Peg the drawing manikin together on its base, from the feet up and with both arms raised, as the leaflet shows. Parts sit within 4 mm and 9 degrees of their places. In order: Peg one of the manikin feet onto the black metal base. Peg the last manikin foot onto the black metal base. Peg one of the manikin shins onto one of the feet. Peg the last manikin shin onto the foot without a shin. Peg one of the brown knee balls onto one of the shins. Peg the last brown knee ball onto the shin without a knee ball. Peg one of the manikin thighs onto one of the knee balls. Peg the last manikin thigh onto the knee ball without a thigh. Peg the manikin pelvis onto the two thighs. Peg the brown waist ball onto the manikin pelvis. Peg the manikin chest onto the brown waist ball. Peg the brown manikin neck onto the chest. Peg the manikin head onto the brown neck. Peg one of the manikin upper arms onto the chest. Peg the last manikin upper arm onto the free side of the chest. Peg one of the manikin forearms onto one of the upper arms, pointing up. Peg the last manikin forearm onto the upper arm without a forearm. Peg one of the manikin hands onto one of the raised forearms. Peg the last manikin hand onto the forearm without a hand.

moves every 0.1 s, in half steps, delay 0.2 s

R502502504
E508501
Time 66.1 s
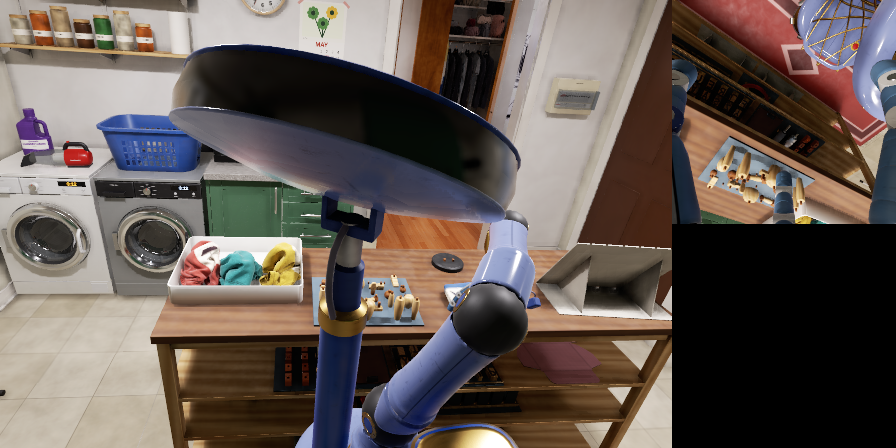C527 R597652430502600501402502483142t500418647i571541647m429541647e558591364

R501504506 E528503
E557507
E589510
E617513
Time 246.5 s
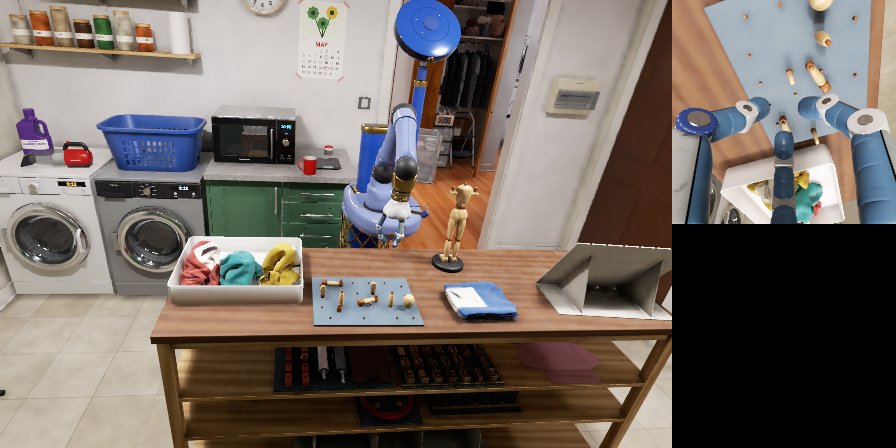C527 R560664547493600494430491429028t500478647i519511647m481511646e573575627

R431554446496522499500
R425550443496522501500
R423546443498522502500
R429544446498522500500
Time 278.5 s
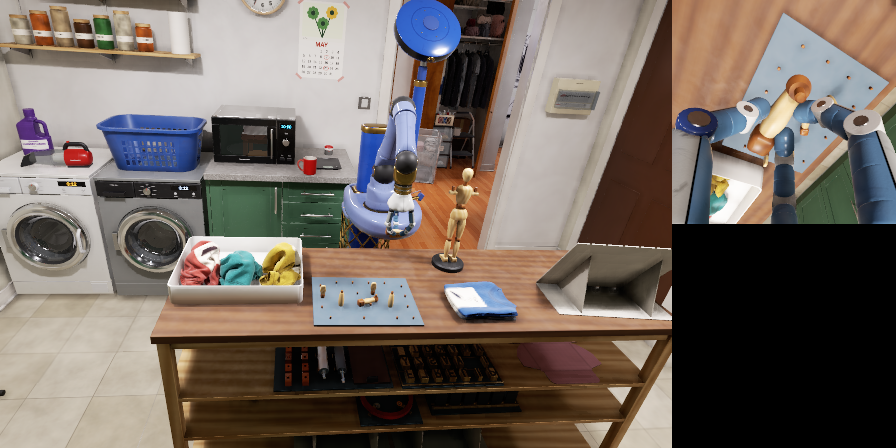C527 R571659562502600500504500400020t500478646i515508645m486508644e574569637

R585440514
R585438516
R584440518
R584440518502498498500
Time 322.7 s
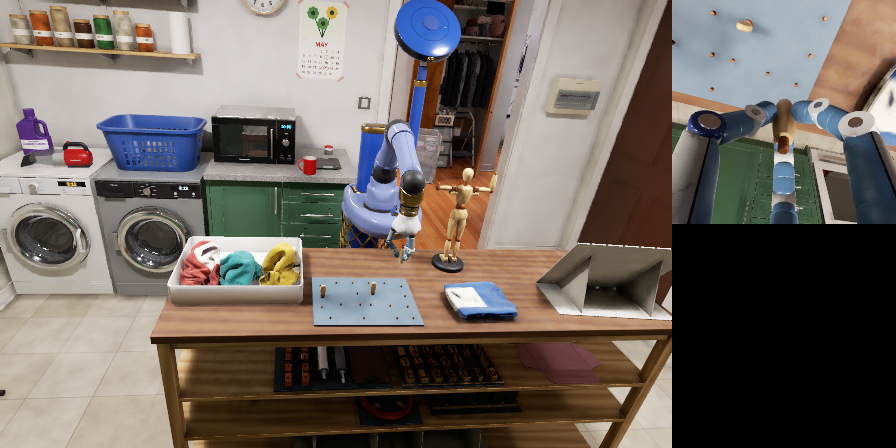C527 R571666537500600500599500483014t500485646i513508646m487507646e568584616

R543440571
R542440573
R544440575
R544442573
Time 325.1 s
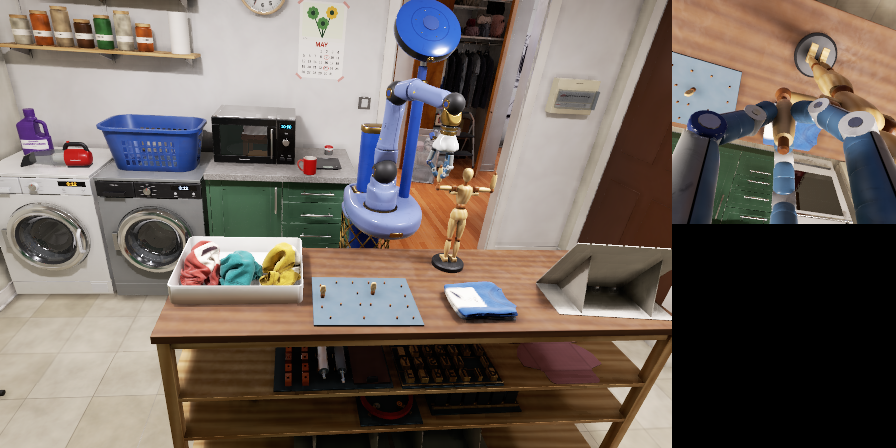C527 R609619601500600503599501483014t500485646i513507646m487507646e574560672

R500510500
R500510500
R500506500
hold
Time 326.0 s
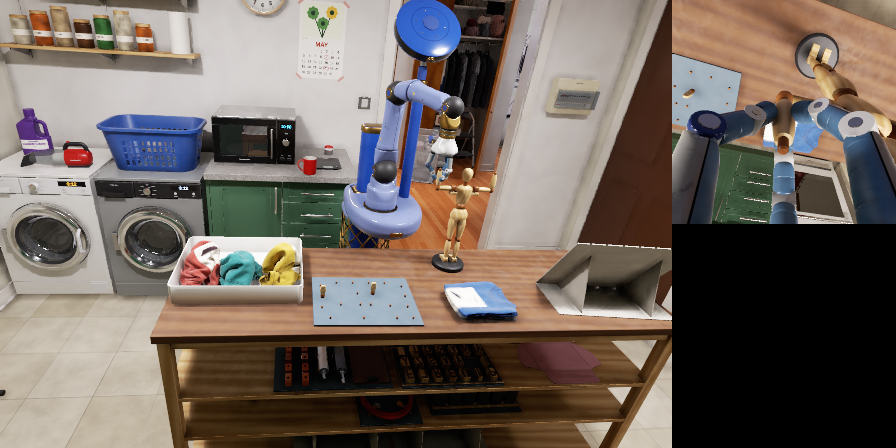C527 R609622601500600503599501483014t500485646i513507646m487507646e573560672

Rt500499500i501501500m499501500
Rt500498500i501501500m499501500
Rt500498500i502501500m498501500
Rt500495500i504502500m496503500
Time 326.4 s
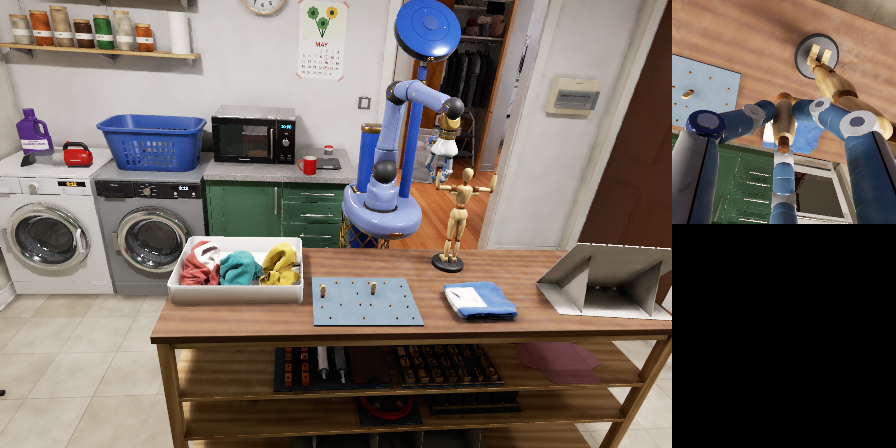C527 R609623601500600503599501483017t500483646i515508646m486508647e573560673

Ri504502500m496502500
Ri503502500
Rt500498500m498501500
hold
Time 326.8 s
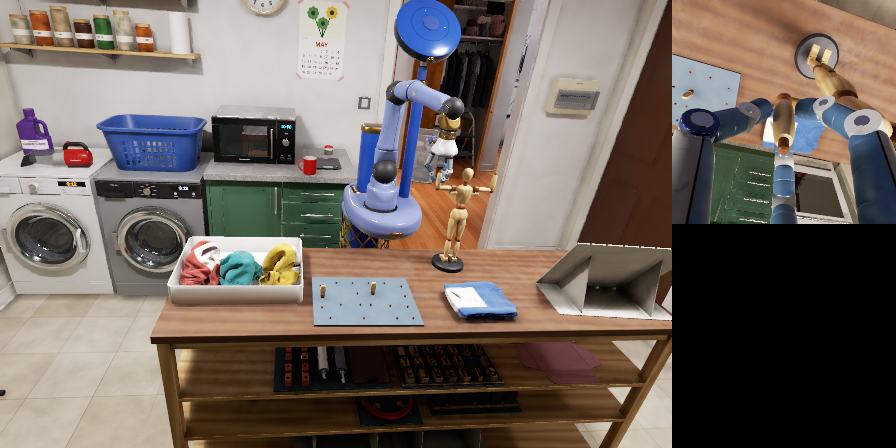C527 R609623601500600503599501483025t500479646i518510646m483510646e573560673

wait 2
R500484500
R500464500
R500440502500502500500
R498424500500506500500
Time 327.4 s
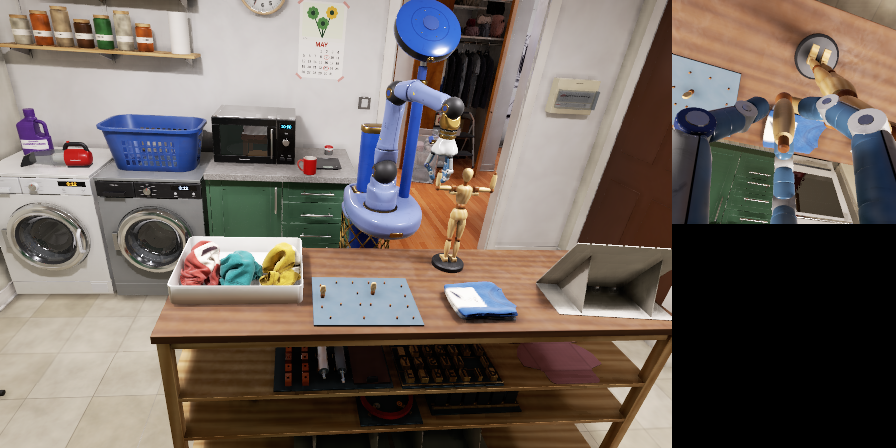C527 R609621601500600503599501483029t500477646i519511646m481511646e573560673

R487424490502510500500
R475440474502514500500t500498500i502501500m498501500
R465484461500516500500
R458532456500516500500
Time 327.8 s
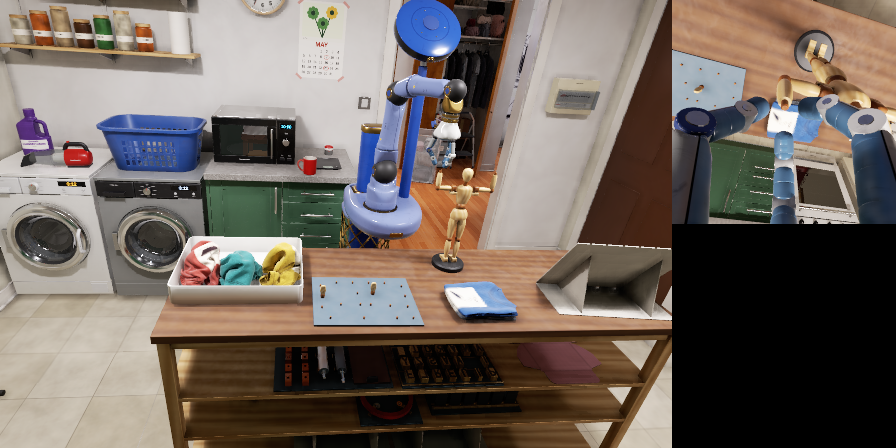C527 R608606601500600503598501479029t500477646i519511646m481511646e574560671

R452562453500518500500
R448574450498520500500
R448580450498520500500
R448580452498520500500
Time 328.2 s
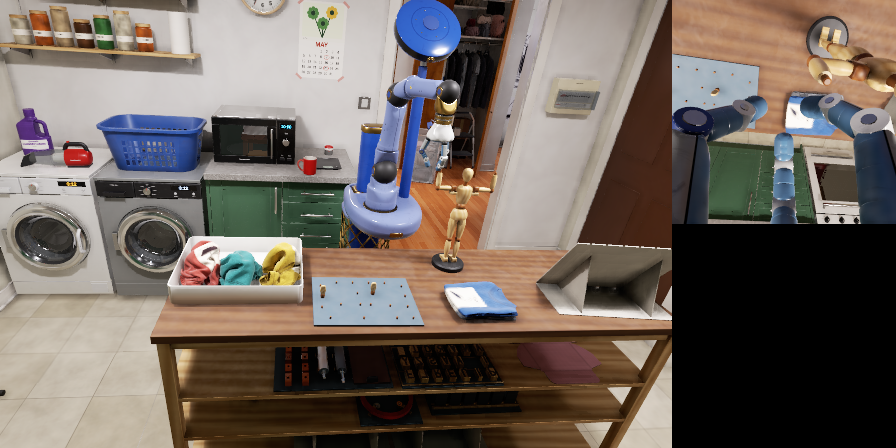C527 R599610591501600503594500467033t500475646i521512646m479512647e573560666

R450580451498520500500
R451580449498520500500
R449580448498520500500
R449580446498522500500
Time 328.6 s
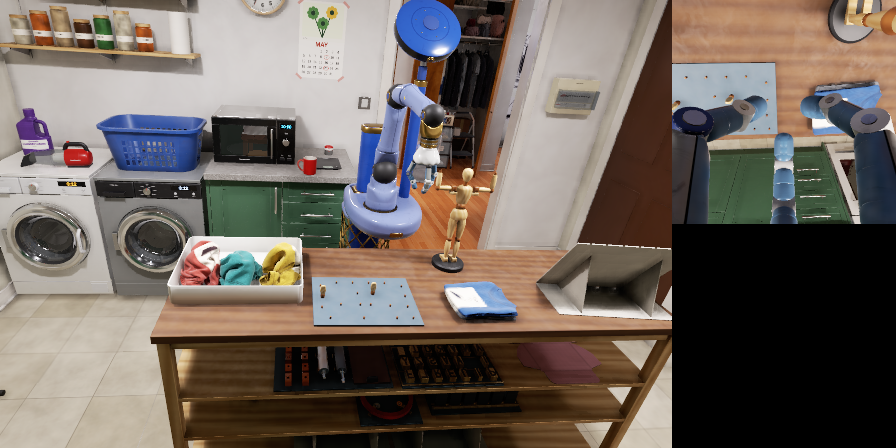C527 R588628580502600503588499452033t500475646i521512646m479512647e573561659

R449580448498522500500
R446580450498520500500
R448580452498520500500
R450580451496522499500
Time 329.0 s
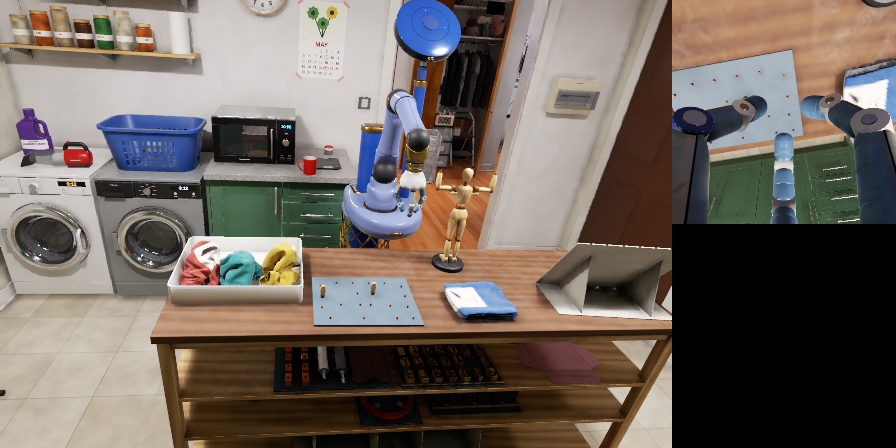C527 R577646569503600502579499439033t500475646i521512646m479512647e571565647

R451580449496522499500
R448580450498520500500
R448580450498520500500
R448580450498520500500
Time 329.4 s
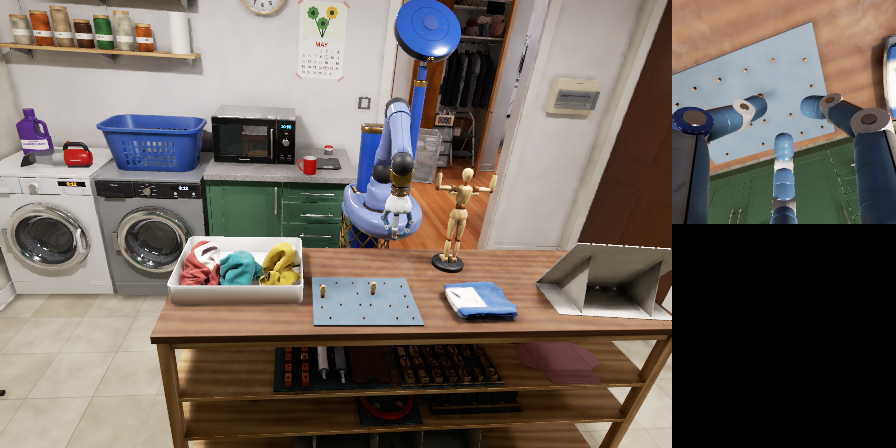C527 R566664558504600501568498427033t500475646i521512646m479512647e568571633

R454576457498520500500
R461574464498518500500
R473574476498514500500
R486572488498510500500
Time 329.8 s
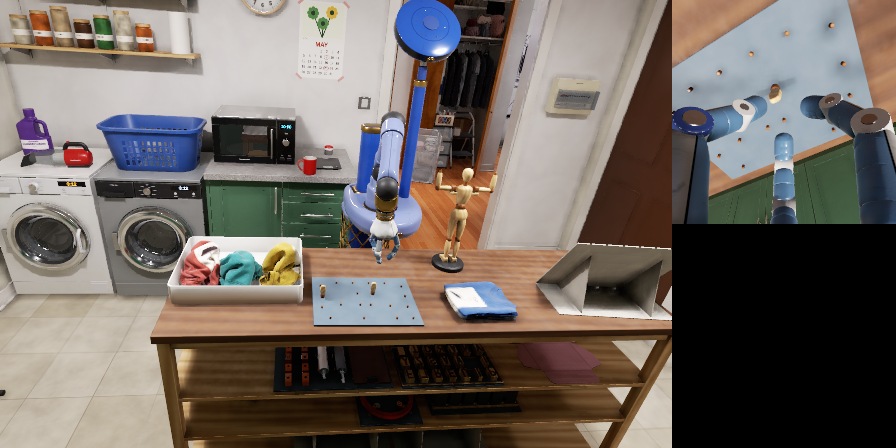C527 R555681548505600501557498418033t500475646i521512646m479512647e563582619

R495554495
R500534498
R502514500
hold
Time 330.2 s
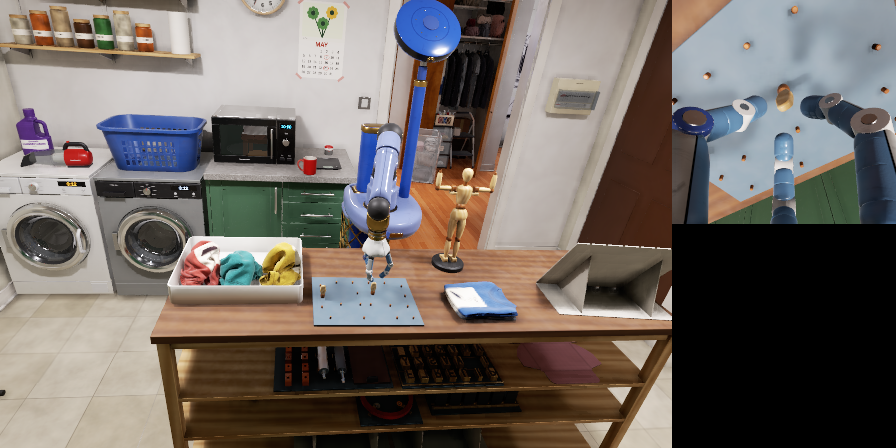C527 R551696544505600501550498414033t500475646i521512646m479512647e561590612

hold
R500500500
R500502500
R500514498
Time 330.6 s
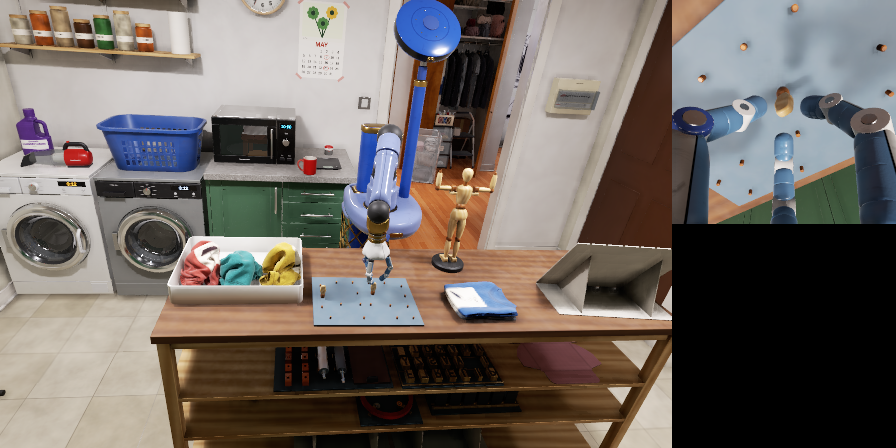C527 R551698544505600500550497414033t500475646i521512646m479512647e561591611

R498528498
R498546498
R500558498
R500546500
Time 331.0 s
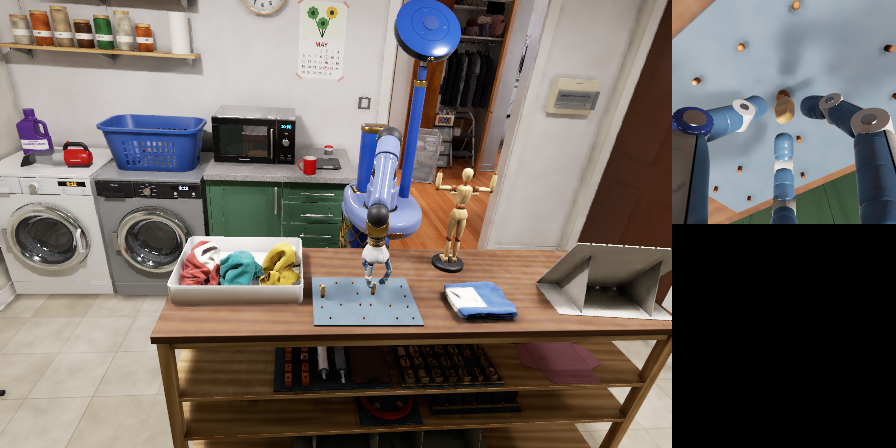C527 R551703544505600500550497414033t500475646i521512646m479512647e560592610

R500528500
R500512502
R500502500
hold
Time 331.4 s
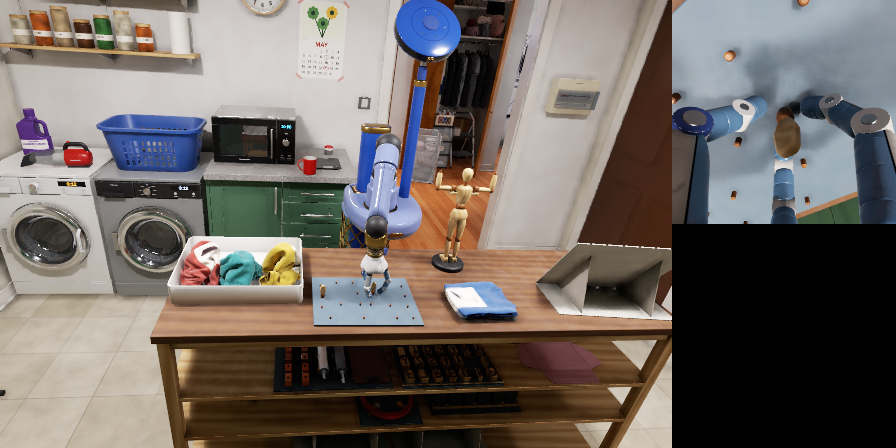C527 R551712544505600500550498414033t500475646i521512646m479512647e559598606

Rt500502500i498499500m502499500
Rt500508500i493496500m507496500
Rt500512500i490494500m510494500
R502496500t500502499i498499499m503499499
R502492500t500505498i493496497m507496497
R500486500t500508497i490494495m510494495
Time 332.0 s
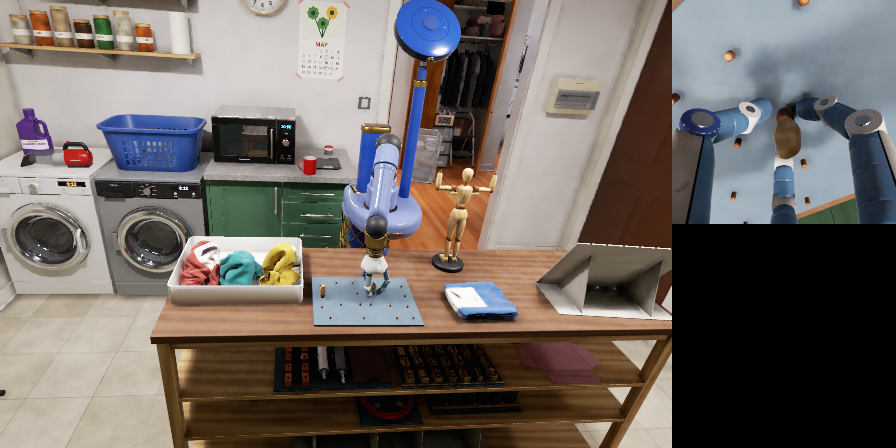C527 R551712544505600500550497414021t500482647i516509647m484509647e559598606

R500482500t500500501i500500501m500500501
R500472500
R502462500t500500499i500501500m501499499
R500460500t500507497i492496496m508495496
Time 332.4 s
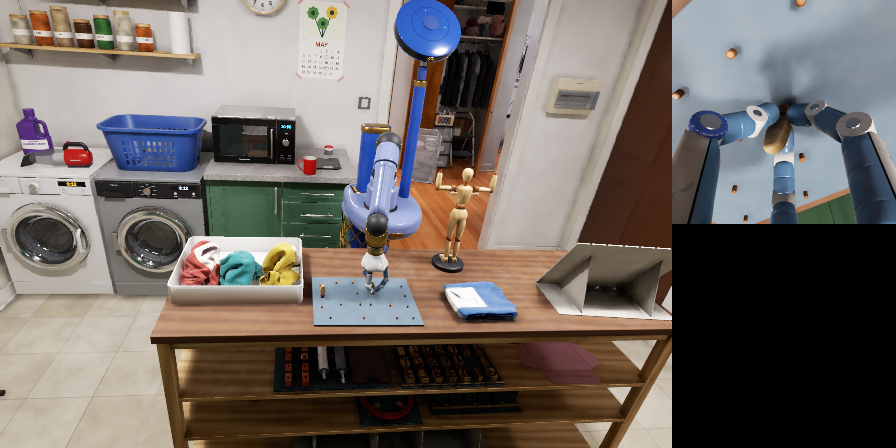C527 R551709544505600500550497414009t500486646i510506645m489506645e560596607

R500468500i491495496m509495496
R500482500500500500500t500497501i503501501m497501501
Rt500499500i502501501m500499500
Rt500504498i497498498m504496497
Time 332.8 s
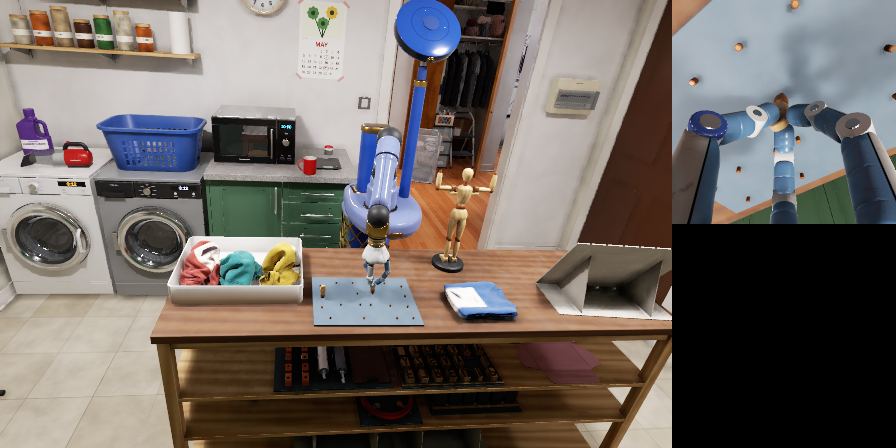C527 R551701544505600500550497414007t500487645i508505644m491506645e560592610

Rt500505498m506497497
Rt500501500i499499500m501499500
R504502499502500502500
R510504497503500505500t500502499i499500500m502498499
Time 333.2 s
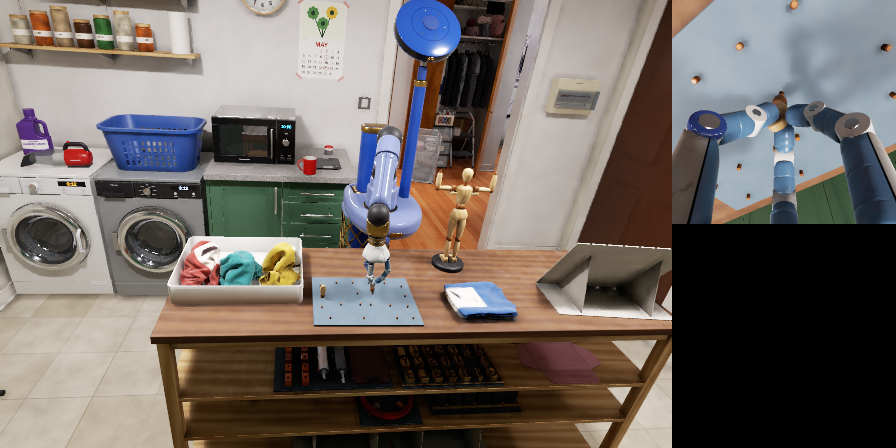C527 R551700544505600500550497414007t500487645i509505644m491506644e560592610

Ri497499499m503497498
R502502500
R498504502t500503499i497498499m503497498
R500508500i498498499
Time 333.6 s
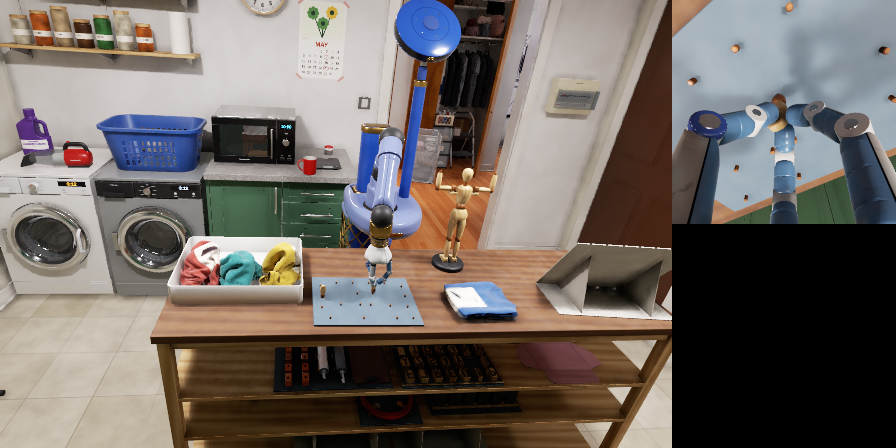C527 R552701543503600501550500414008t500486645i509505645m490506645e562593609

R500510500m504497498
R500510500t500504499
Ri497498499
Ri497498498m504496498
